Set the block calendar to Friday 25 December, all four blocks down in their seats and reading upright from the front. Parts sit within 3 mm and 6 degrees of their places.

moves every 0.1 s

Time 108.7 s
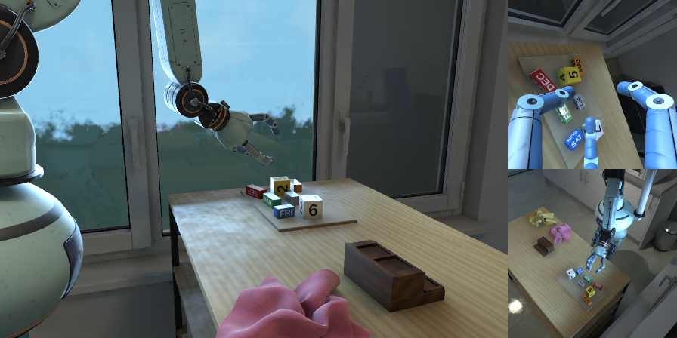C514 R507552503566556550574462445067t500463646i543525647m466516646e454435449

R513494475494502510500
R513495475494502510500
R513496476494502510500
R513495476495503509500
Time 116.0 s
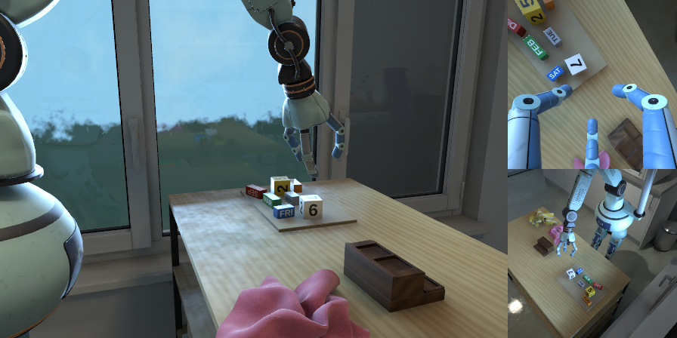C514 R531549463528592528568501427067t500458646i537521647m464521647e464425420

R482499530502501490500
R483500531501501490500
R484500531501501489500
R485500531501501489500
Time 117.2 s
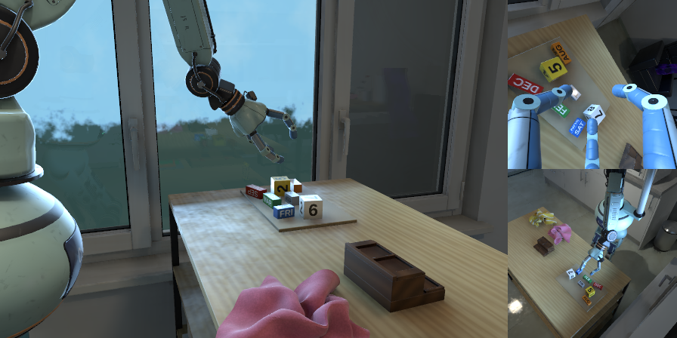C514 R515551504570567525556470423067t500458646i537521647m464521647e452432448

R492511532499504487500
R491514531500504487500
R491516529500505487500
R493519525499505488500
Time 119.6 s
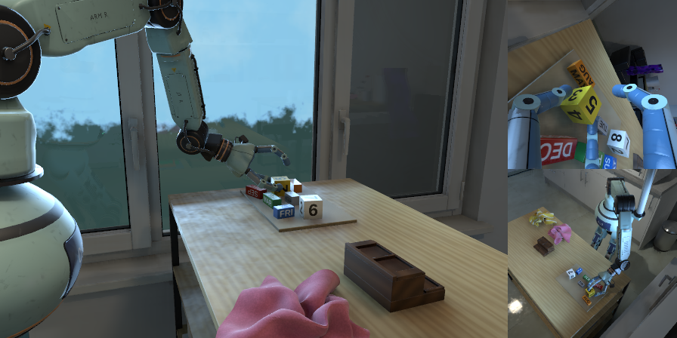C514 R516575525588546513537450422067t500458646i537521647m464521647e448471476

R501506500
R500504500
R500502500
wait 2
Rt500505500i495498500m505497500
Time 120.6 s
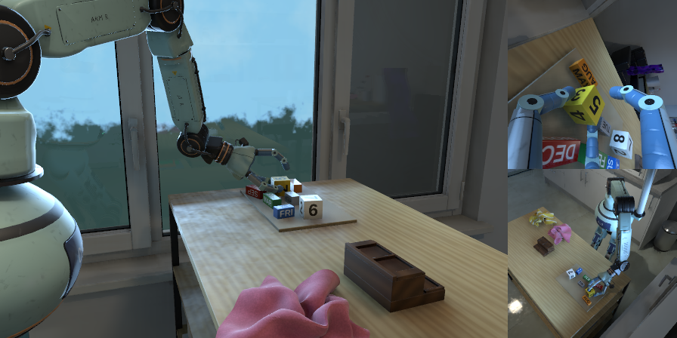C514 R516577525588546513537451422056t500464646i532519647m469518647e449472476

Rt500505500i495497500m505497500
Rt500505500i495497500m502499500
Rt500499500i495497500m501500499
Rt500499500i495497500
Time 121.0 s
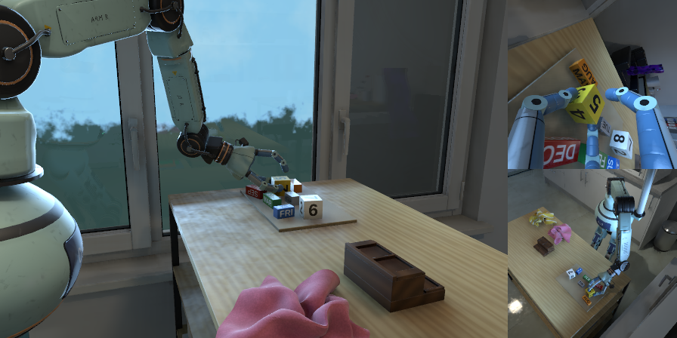C514 R516577525588546513537451422048t500467647i526515647m471517647e449472476

Ri495497500
Ri495497500
Ri495497500m500499500
Ri495497500
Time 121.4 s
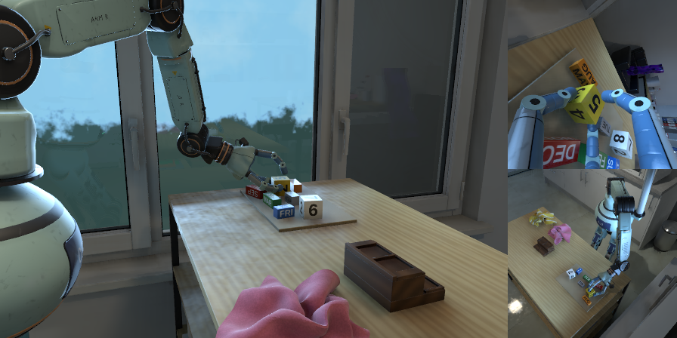C514 R516577525588546513537451422044t500466647i520512647m472517647e449472476

Ri495497500
Ri495497500
Ri495497500
Ri495497500
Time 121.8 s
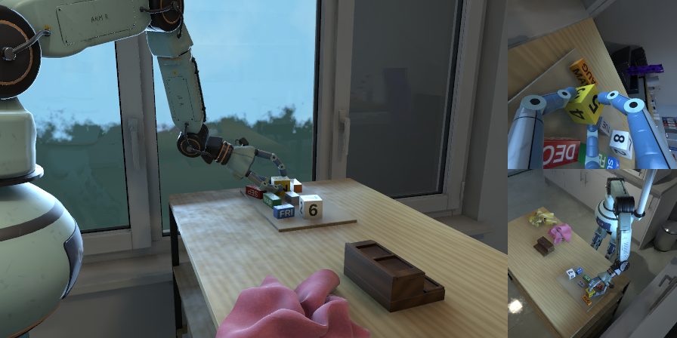C514 R516577525588546513537451422040t500466647i514509647m471517647e449472476

Ri495497500
Ri495497500
Ri495497500
Rt500504499i496497497m504497499
Rt500508498i491494494m510494497
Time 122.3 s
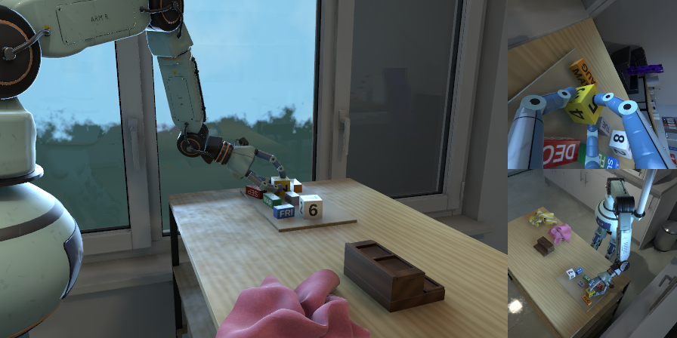C514 R516576525588546513537451421035t500467647i510506647m472517647e449472476

R500501500t500513496i486492490m515491494
Rt500513496i486492491m516491494
Rt500513496i485491490m516490493
hold
Rm515489494
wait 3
R500500500i486492492m515488494
R499498500
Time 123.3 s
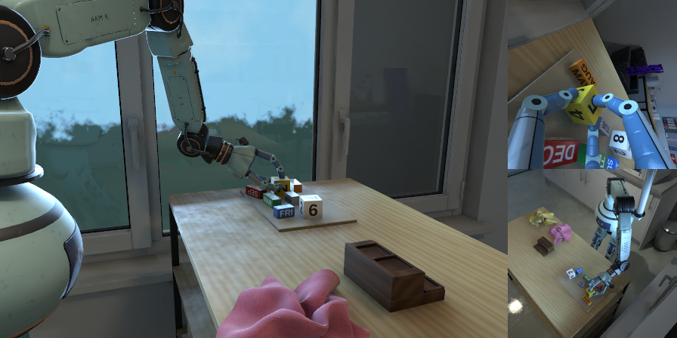C514 R516576525588546513537451421031t500468646i508505646m474517646e449472476

R499495500
R499492500i489494493m515488493
R500490500t500511496i496498497m512489494
R500489500t500509497i502501501m509489496
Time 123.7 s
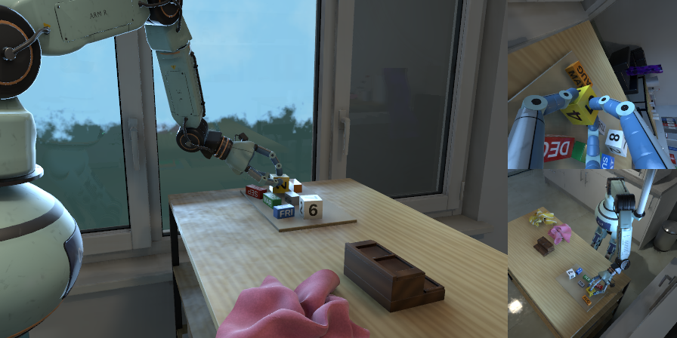C514 R516573525588546513537451422027t500468646i503502643m475517646e448469475

R500491499i502502501
R500492500499500500500m508488496
R500494500
R499496500t500511496i498499499m510486494
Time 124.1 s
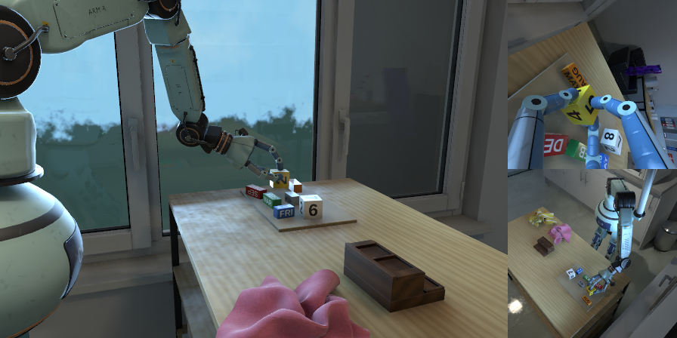C514 R515570525588546512537450422029t500468646i505504644m474517646e448466474

R499498500t500512496i491494494m511486494
R500499500t500514495i490493493m513485493
Ri492495494
Ri494496496
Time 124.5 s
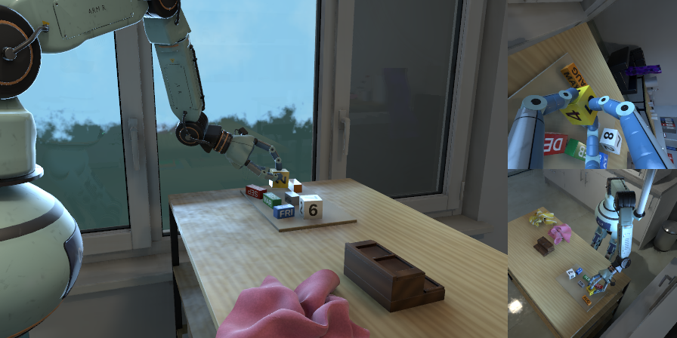C514 R515569525588546512537450422027t500468646i502502642m474516646e448466474

Rt500513495
hold
hold
Rt500514495i495497497m513485493
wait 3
Rt500514496i496498497m513485493
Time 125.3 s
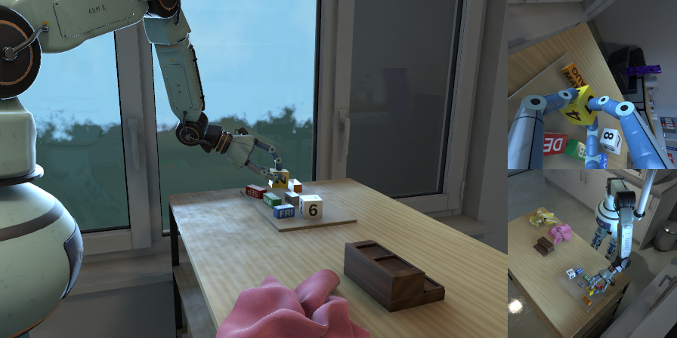C514 R515569525588546512537450422027t500468646i502501642m474515646e448466474

hold
hold
hold
Rt500514495i497499498m512484493
hold
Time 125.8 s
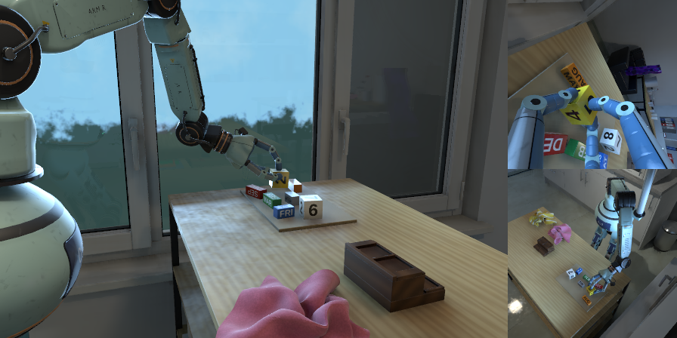C514 R515569525588546512537450422027t500467646i502501642m474515646e448466474

hold
hold
Ri498499499
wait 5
Ri499499500
hold
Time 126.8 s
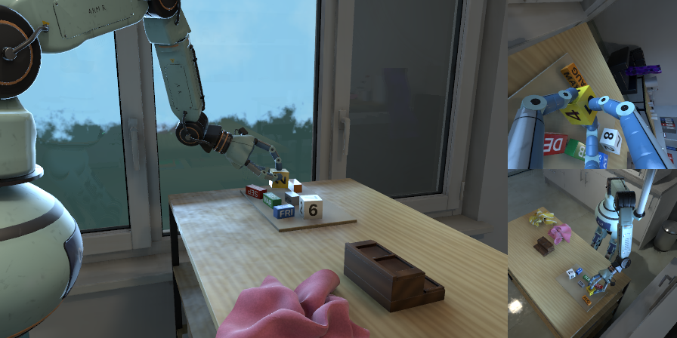C514 R515569525588546512537450422027t500468646i502501642m473515646e448466474

hold
hold
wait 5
R500496499
R499493498
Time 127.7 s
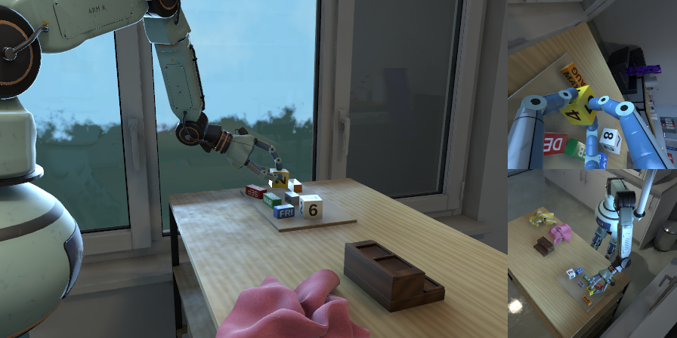C514 R515569525588546512537450422027t500467646i502501643m473515646e448465474

R499489497501499501500
R500486496501498502500i500499500m513485493
R501485492500497505500
R502485488500496507500
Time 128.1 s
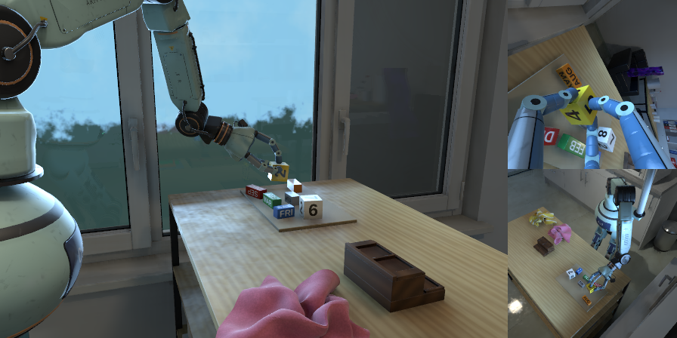C514 R515563523586549515542452423027t500467646i502501643m473515646e448458471

R504485484501494509500
R504487481501494511500
R504489478500494512500
R504491477500495512500
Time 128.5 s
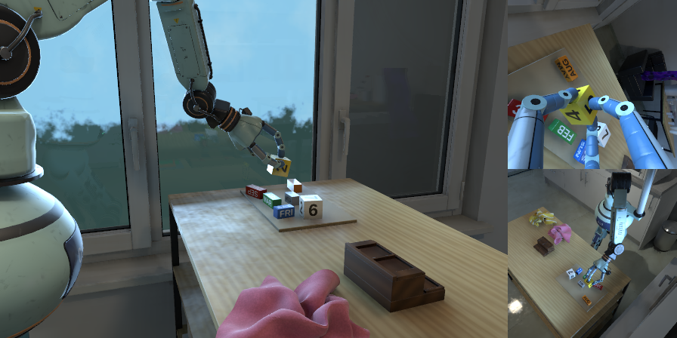C514 R516558515576561523555460427027t500468646i502501643m473515646e452445460

R504492476501496512500
R504493474501496511500
R504494473500496511500
R504496474499497511500
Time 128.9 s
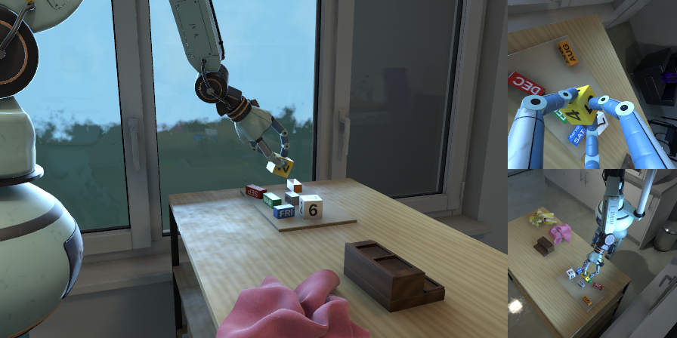C514 R517555504563573528565471430027t500468646i502501643m473515646e455435449

R505497474499497511500
R506498475500497510500t499512496i502501501m511487494
R506499474500498510500t499514496i500500499m512486494
R506500474499499510500t499512496i501501501m511487495
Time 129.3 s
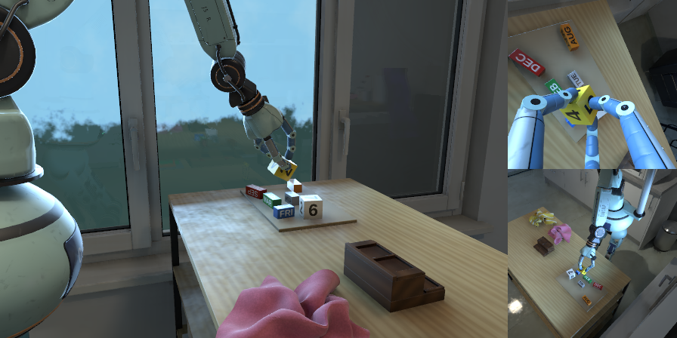C514 R519555493550581530572481433028t500468646i503502643m474515646e458430439

R506500474499499510500t500511496i501501501m510488495
R506500475499498509500t500513496i499500500m512487494
R506500474499498509500t500515495i491495494m514487493
R507500473499499509500i493496495m514485493
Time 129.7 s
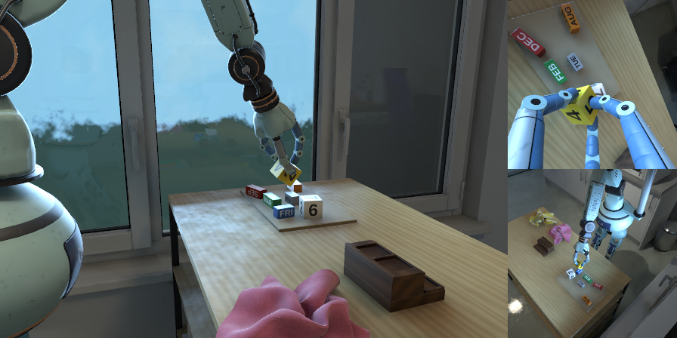C514 R521555482537588530575491435028t500468646i503502643m474516646e461428432

R507500474499499509500
R507500475499499509500i496497497
R509500475498499509500
R510500475498498509500
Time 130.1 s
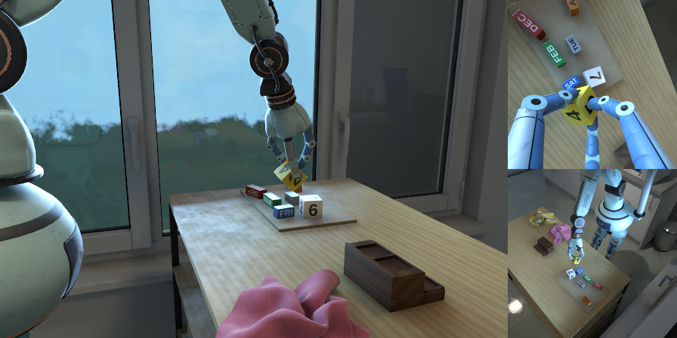C514 R524554471524592530577500436027t500468646i502501642m474516646e464427425

R511499475498498508500t500513495m513485493
R512499476497499508500
R511499476497499508500
R511499477497498508500i497498498
